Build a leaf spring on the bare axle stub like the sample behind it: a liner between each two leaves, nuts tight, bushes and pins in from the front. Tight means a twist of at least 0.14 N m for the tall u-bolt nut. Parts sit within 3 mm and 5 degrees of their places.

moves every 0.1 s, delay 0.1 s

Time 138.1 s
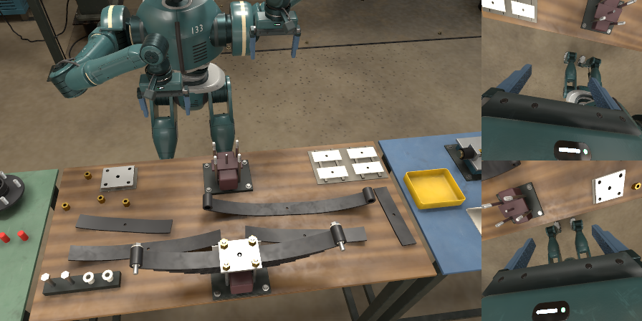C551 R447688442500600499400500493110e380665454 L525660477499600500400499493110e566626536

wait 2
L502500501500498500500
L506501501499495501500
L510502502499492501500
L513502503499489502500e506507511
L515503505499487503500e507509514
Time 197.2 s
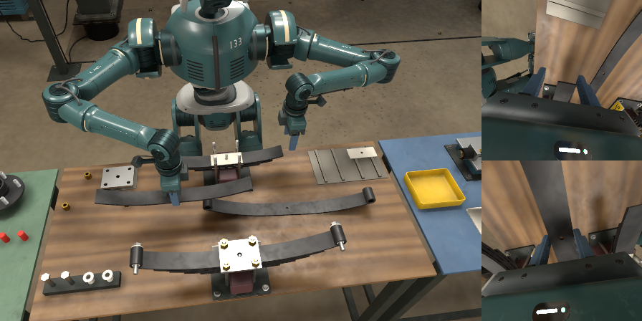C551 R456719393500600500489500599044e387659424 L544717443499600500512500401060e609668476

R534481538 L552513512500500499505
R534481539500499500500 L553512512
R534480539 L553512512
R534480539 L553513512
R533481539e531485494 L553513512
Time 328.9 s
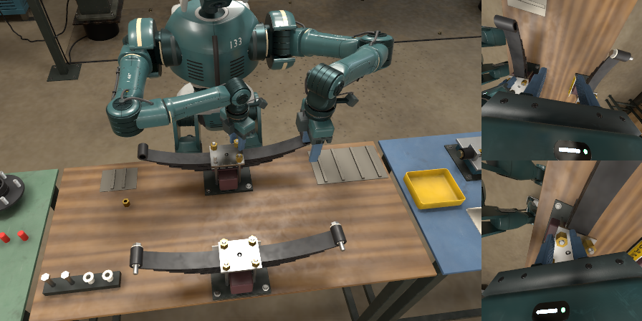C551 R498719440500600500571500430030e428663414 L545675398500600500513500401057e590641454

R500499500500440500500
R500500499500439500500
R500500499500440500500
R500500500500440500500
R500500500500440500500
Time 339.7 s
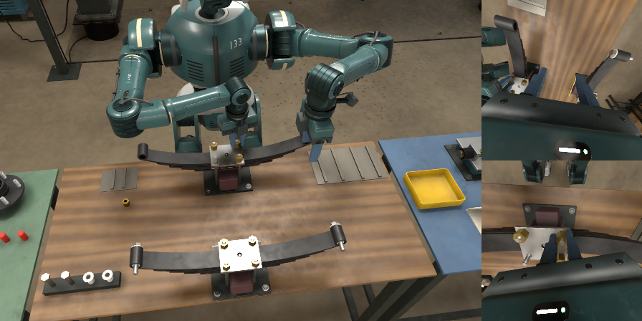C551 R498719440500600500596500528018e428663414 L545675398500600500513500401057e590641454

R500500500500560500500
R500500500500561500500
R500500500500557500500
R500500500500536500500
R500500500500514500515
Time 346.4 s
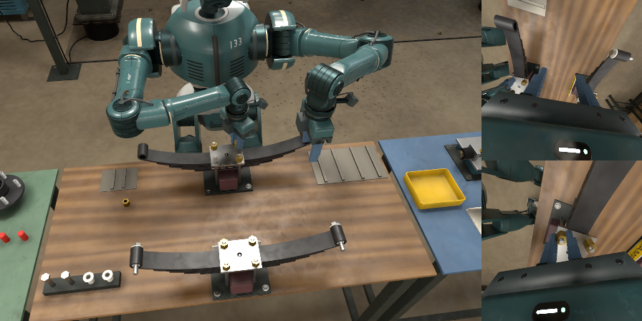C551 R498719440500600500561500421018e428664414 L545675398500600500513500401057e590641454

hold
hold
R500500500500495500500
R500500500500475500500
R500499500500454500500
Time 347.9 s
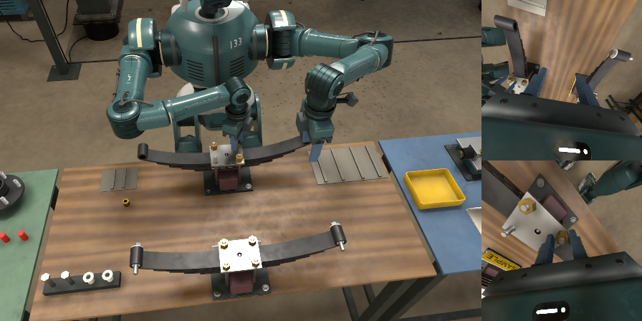C551 R498719440500600499530501595030e428664414 L545675398500600500513500401057e590641454

R500500500501440500500
R500500500501440500500
R500500500500440500500
R500500500500440500500
R500500500500440500500
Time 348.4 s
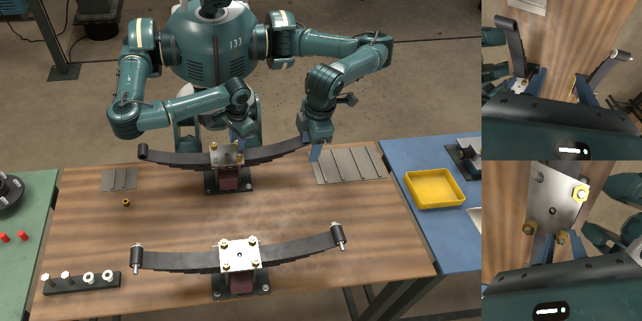C551 R498719440500600500429500570030e428665414 L545675398500600500513500401057e590641454

R500500500500440500500
R500500500500440499500
R500500500500440500500
R500500500500440500500
R500500500500440500500
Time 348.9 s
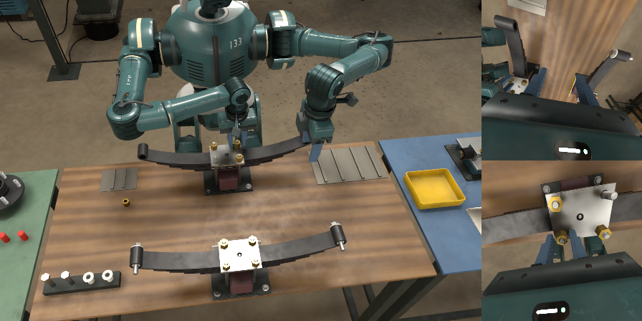C551 R498719440500600500405500470030e428666414 L545675398500600500513500401057e590641454

R500500500500440500500
R500500500500444500470
R500500500500464500500
R500500500500486500500
hold
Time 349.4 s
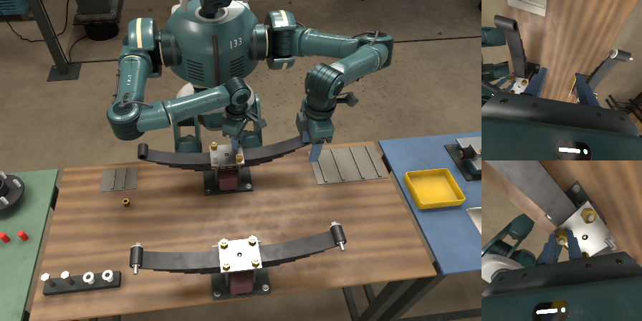C551 R498719440500600500461500408019e428666414 L545675398500600500513500401057e590641454

R500500500500500500500
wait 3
R500500500500523500500
R500500500500546500500
R500500500500557500500
R500500500500558500500
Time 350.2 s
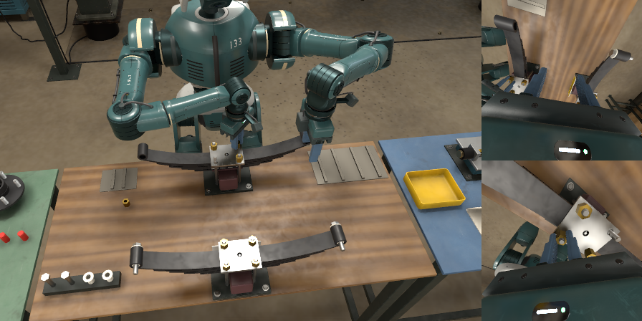C551 R498719440500600500435500424018e428666414 L545675398500600500513500401057e590641454

R500500500500557500500e500497499
R500500500500557500500
R500500500500558500500
R500500500500558500500
R500500500500557500500
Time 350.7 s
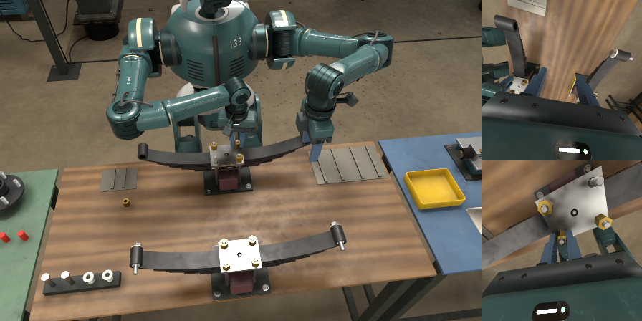C551 R498719440500600500402500518018e428665414 L545675398500600500513500401057e590641454

R500500500500557500500
R500500500500558500500
R500500500500558500500
R500499500500557500500
R500499500500557500500
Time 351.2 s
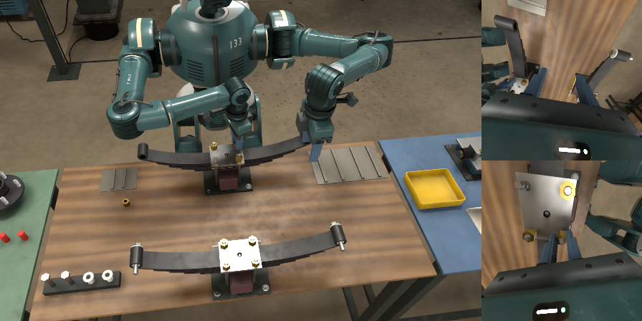C551 R498719440500600500466501594018e428665414 L545675398500600500513500401057e590641454

R500499500500558500500
R500499500500558500500
R500499500500558500500
R500499500500558500500e500496500
R500499500500557500500
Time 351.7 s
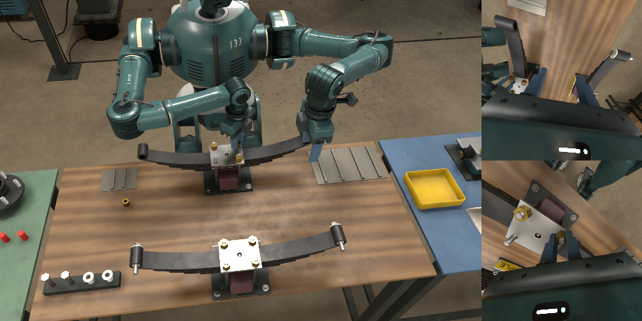C551 R498719440500600499564500576018e428665414 L545675398500600500513500401057e590641454

R500499500500553500500
R500499500500534500500
R500499500500514500500
hold
hold
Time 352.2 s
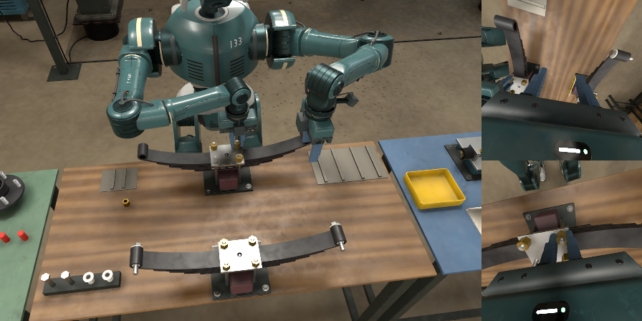C551 R498719440500600500599500515018e428664414 L545676398500600500513500401057e590641454

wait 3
R500498500
hold
hold
R500498500500510500500
R500498500500521500500
R500498500500526500500
R500498500500525500500
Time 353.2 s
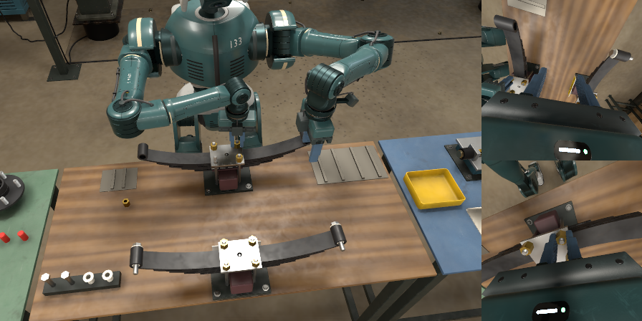C551 R498719440500600500600500495018e428664414 L545676398500600500513500401057e590641454

R500498500500516500500
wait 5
R500497500
hold
hold
R500497500500511500500
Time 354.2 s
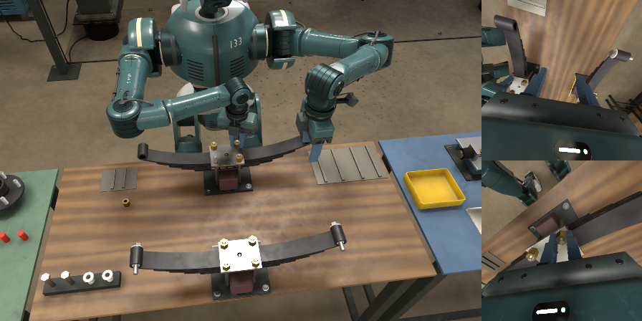C551 R498719440500600500597500477018e428664414 L545676398500600500513500401057e590641454

R500497500500522500500
R500497500500526500500
R500497500500524500500
R500497500500516500500
hold
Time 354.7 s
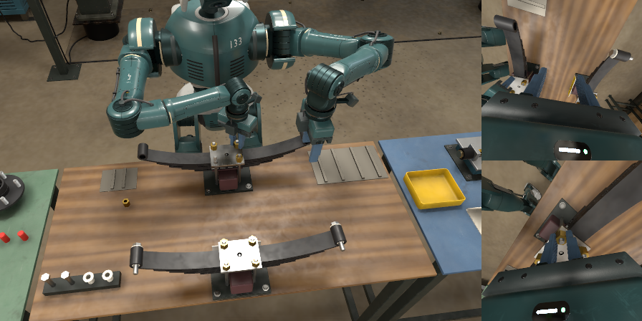C551 R498719440500600500584500447018e428664414 L545676398500600500513500401057e590641454

hold
hold
R500497500500500500514
R500497500500500500512
hold
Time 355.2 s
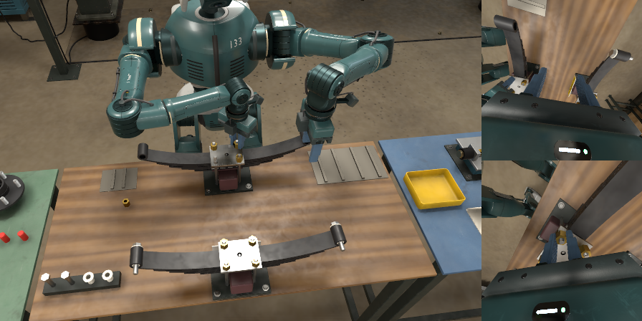C551 R498719440500600500581500442022e428663414 L545675398500600500513500401057e590641454

hold
R499501500500487500500
R499500500500465500500
R500500500500449500500
R500500500500443500500
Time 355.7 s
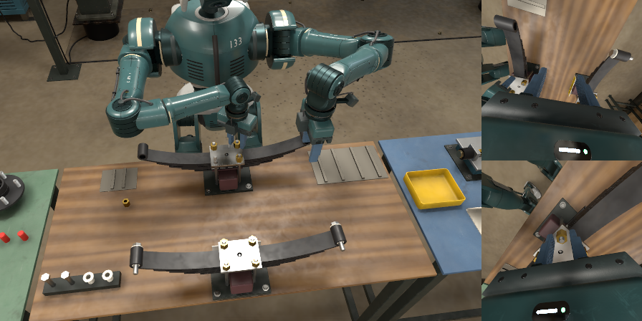C551 R498718440500600500592500461030e428663414 L545676398500600500513500401057e590641454

R500500500500442500500
R500500500500442500500
R500500500500443500500
R500500500500443500500
R500500500500442500500
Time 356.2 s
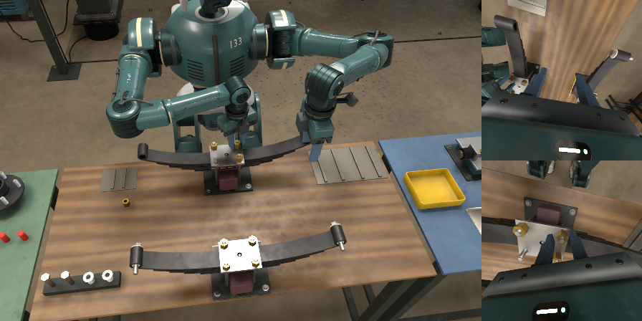C551 R498718440500600500580500560030e428664414 L545676398500600500513500401057e590641454

R500500500500442500500
R500500500500455500470
R500500500500477500500
hold
hold
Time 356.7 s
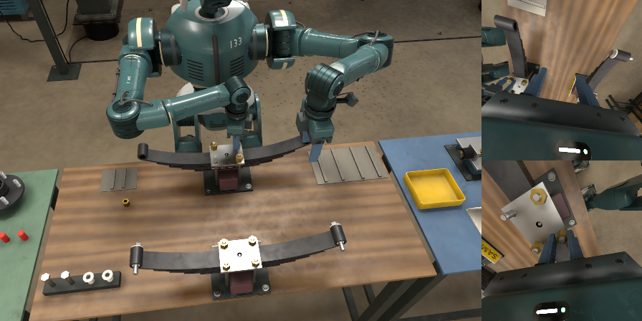C551 R498718440500600500510500599019e428664414 L545676398500600500513500401057e590641454

hold
hold
R500500500500508500500
R500500500500522500500
R500500500500532500500
R500500500500536500500
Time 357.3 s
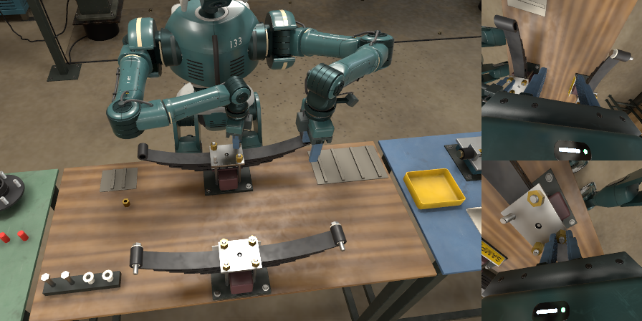C551 R498718440500600500523500597018e428664414 L545676398500600500513500401057e590641454

R500500500500529500500
R500500500500515500500
hold
hold
hold
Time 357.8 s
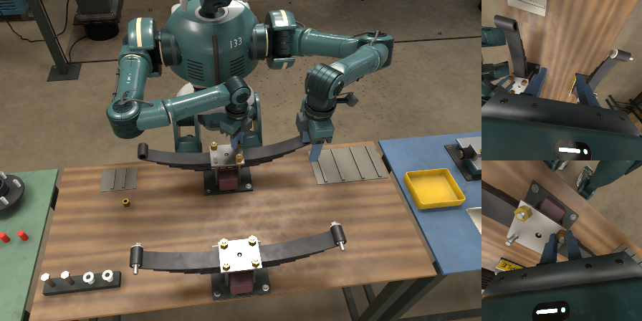C551 R498718440500600500557500582018e428664414 L545675398500600500513500401057e590641454

hold
R500501500
R500502500
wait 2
R500502500500508500500
R500502500500516500500
R500502500500519500500
R500502500500518500500
R500502500500513500500
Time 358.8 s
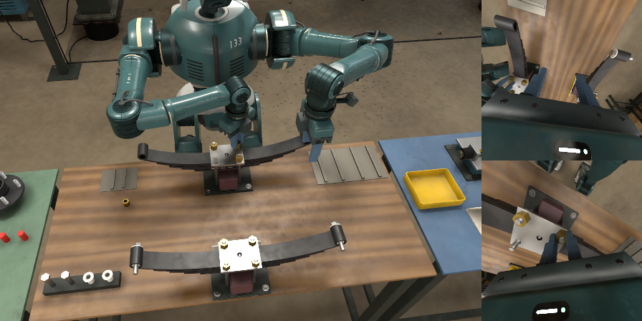C551 R498718440500600500570500571018e428664414 L545675398500600500513500401057e590641454

hold
hold
R500500500500500500500
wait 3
R500500500500500500514
R500500500500500500512
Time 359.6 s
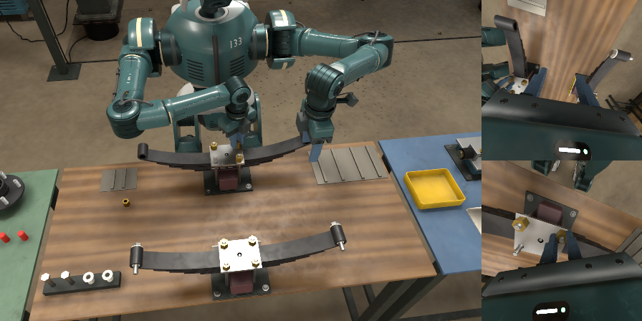C551 R498718440500600499577500564018e428664414 L545675398500600500513500401057e590641454

hold
hold
R500499500
R499490500
R497479499500498500500
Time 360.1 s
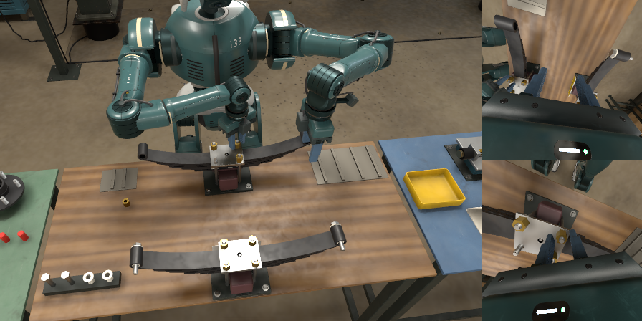C551 R498718440500600500577500564030e428664414 L545675398500600500513500401057e590641454

R484476493500494500500
R467479486500489500500
R454484481501486500500
R450487480501484500500
R450490479500484500500
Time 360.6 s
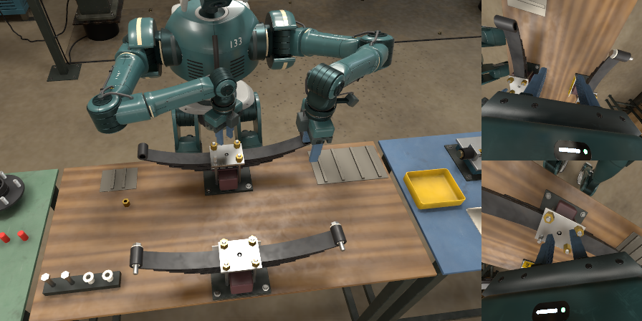C551 R486708435500600500568500574030e414660415 L545675398500600500513500401057e590641454

R450490480500484500504
R450490480500485501500
R450490479500485501500
R450490479500485501497
R450490479500484500500
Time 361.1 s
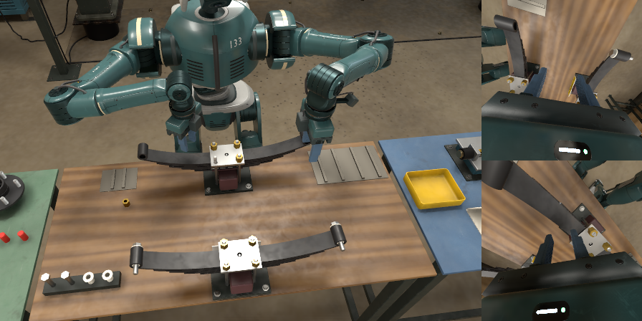C551 R460702424500600500544500590034e386661424 L545675398500600500513500401057e590641454

R450490480500484500500
R450490480500485501500
R450492480500485501500e470499530
R450496479500484500500e472501531
R451505480499484500500e475504531
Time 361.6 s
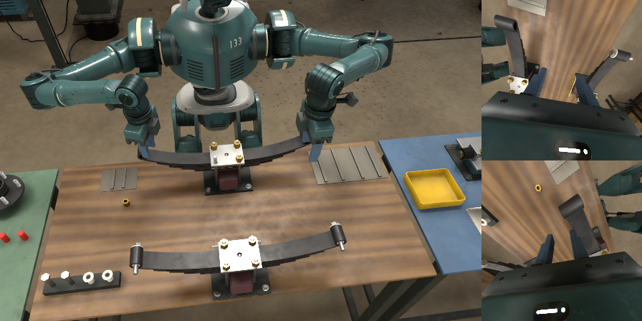C551 R433697414500600500518500598031e366662440 L545675398500600500513500401057e590641454

R454517481500484500500e479508528
R463531484500486501500e484509523
R473542489500488501500
R484550493499492501500
R493554496499497500500
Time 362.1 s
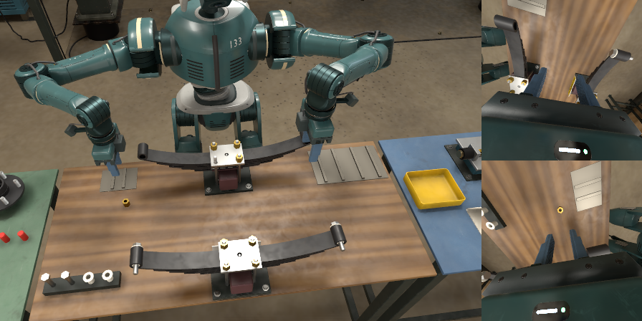C551 R412709406500600501492499600031e356666453 L545675398500600500513500401057e590641454

R498554499
R500552500
R500544500
R500533500
R500518500
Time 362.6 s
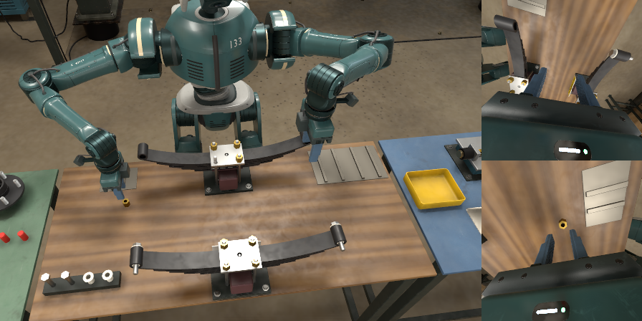C551 R410736405500600500489500599031e355672455 L545675398500600500513500401057e590641454

hold
hold
hold
hold
R499510501500502500500
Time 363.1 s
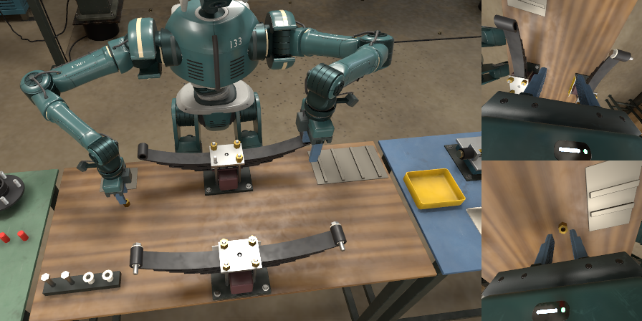C551 R410740405500600500489500599031e356674455 L545675398500600500513500401057e590641454

R498521503500503500500
R498526503
R499523501500501500500
R500518500
R500512500
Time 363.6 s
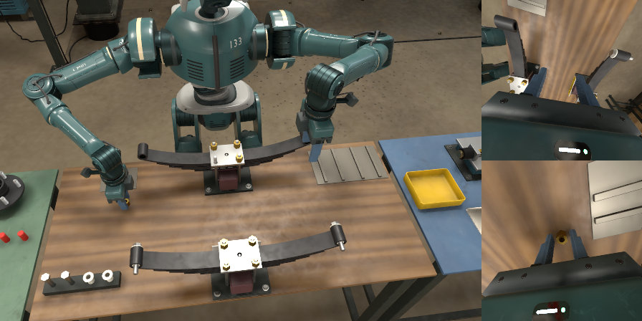C551 R409750406500600500492500600031e356676455 L545675398500600500513500401057e590641454

hold
hold
hold
R501501501500501500500
R501500501500502500469
R501499501
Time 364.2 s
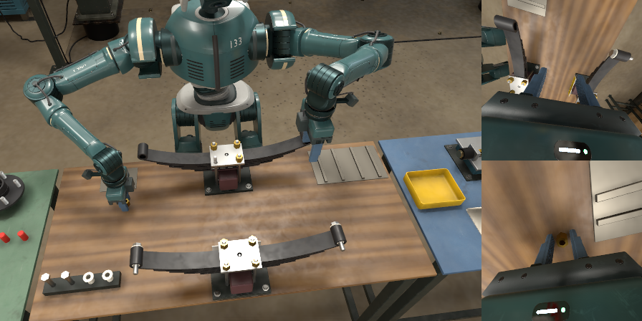C551 R409752406500600500493500600031e356677455 L545676398500600500513500401057e590641454

hold
hold
hold
hold
R500498500
R500486500
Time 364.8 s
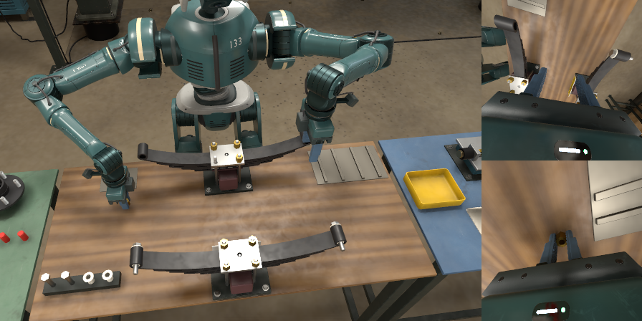C551 R409751406500600500494500600018e356677455 L545675398500600500513500401057e590641454

R500471500
R500456500
R500447500e497483502
R501443500
R504443501501497500500
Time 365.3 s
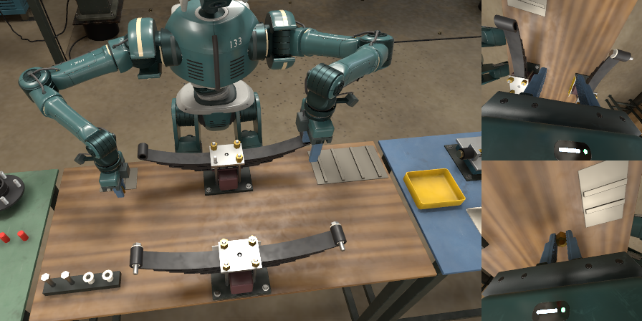C551 R409732406500600499494501600018e355672456 L545675398500600500513500401057e590641454

R510446503501486500500
R517450504500473500500
R527458506500462500500
R535467508500457500500
R543477510500455500500e521492469
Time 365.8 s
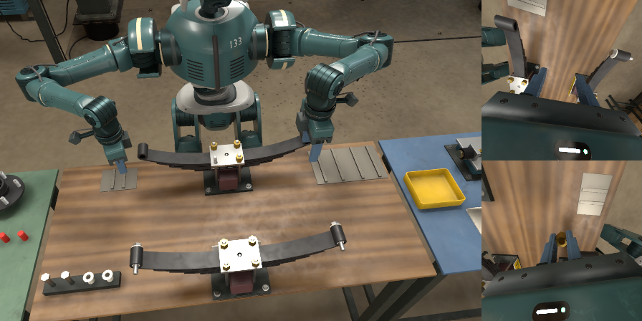C551 R418706408500600500453500588018e357666451 L545675398500600500513500401057e590641454

R547486511500455500500e526492468 Le500498500
R549494511500455500500
R549499511501455500500
R549500511500455500500
R550500511500455499500e538490472
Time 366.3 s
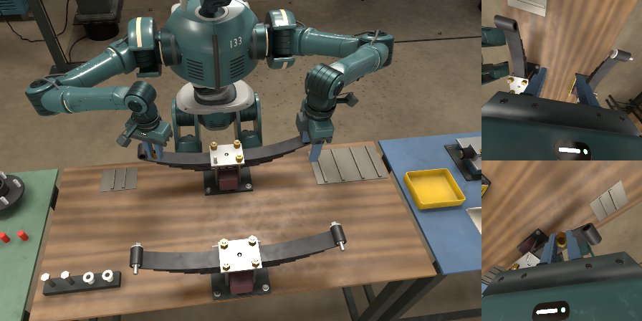C551 R443701413499600500403499525018e372664434 L545676398500600500513500401057e590640454

R550500512500455499500e538487475
R549500512500455499500e542492477
R549501512500455500500
R549502511500455500500
R547507510500456499500
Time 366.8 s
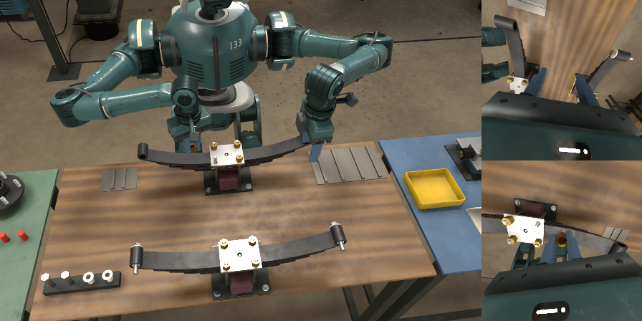C551 R469701419499600500416499446018e393660420 L545675398500600500513500401057e590641454

R541515509500458499500
R527521506500465499500
R513522503500475500500
R504515501500487500500
hold
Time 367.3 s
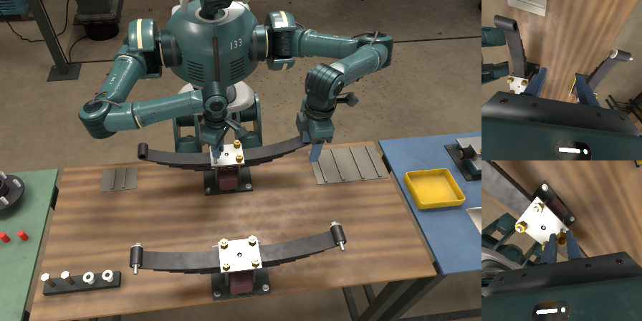C551 R484710422499600500463500407018e411665415 L545675398500600500513500401057e590641454

hold
hold
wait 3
R495504501
R491508503
R492508503
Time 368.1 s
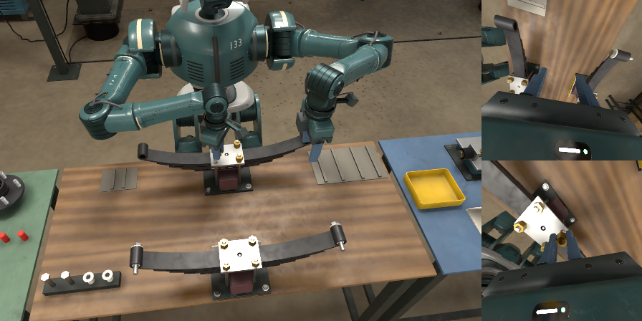C551 R484711422500600500464500407018e410666415 L545676398500600500513500401057e590641454

R497506501
R500505500
R500505500
hold
hold
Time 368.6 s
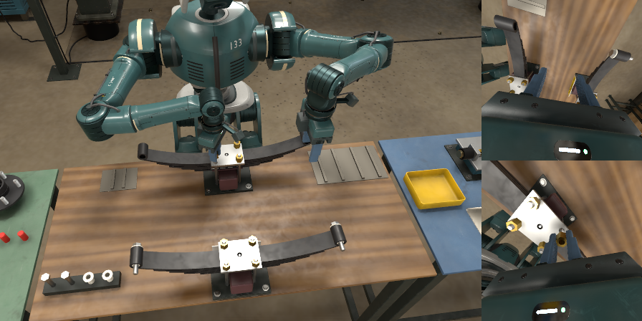C551 R482714423500600500464500407018e408668416 L545675398500600500513500401057e590641454

R500500500
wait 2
R500505500
R500510500
R500512500
R500510500
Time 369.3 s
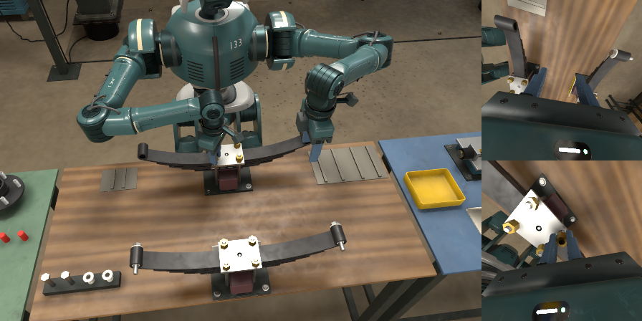C551 R482717423500600500464500407018e408670416 L545675398500600500513500401057e590641454

R500506500
hold
hold
R500501499500523500500
R500501499500547500500
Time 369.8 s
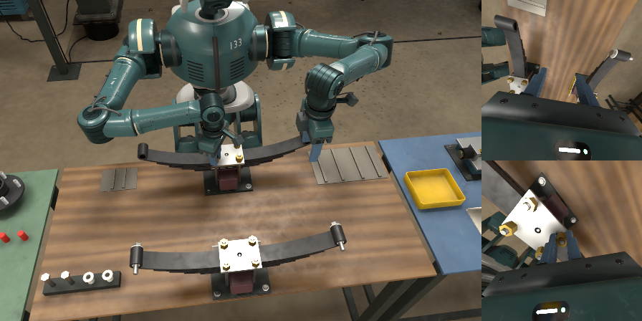C551 R482719423500600500462500408018e408671416 L545675398500600500513500401057e590641454

R499501499500558500500
R499501499500559500500
R499501499500559500500
R499501499500559500500
R499501499500559500500
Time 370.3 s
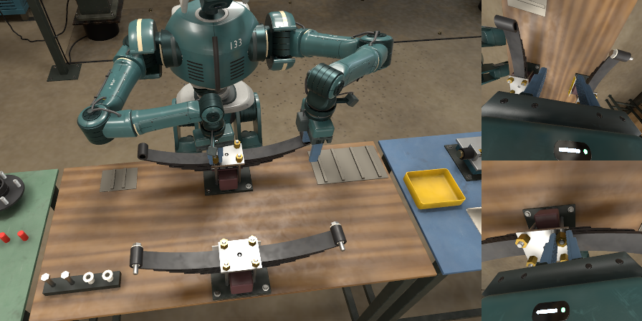C551 R481719423500600500401500486018e407672416 L545675398500600500513500401057e590641454

R499501499500559500500
R499501499500559500500
R499501499500559501500
R499501499500558501500
R499501499500558500500
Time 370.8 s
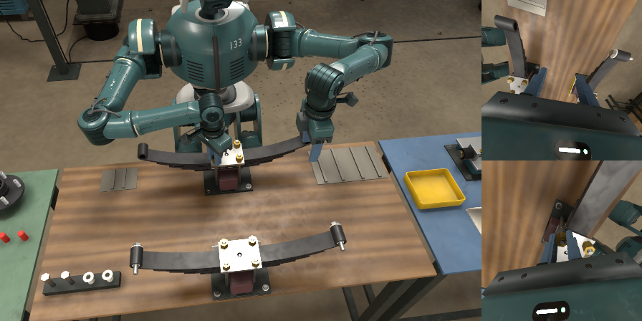C551 R481719423500600500439500580018e407673416 L545675398500600500513500401057e590641454

R499501499500559500500
R499501499500559500500
R499501500500559500500
R500501500500559500500
R500501500501559500500
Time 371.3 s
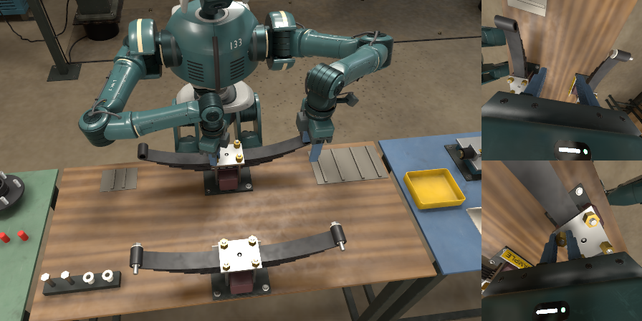C551 R481719423500600500540500592018e407674416 L545675398500600500513500401057e590641454

R500501499501559500500
R500501499501559500500
R500501499501558500500
R500501499501558500500
R500501499501559500500
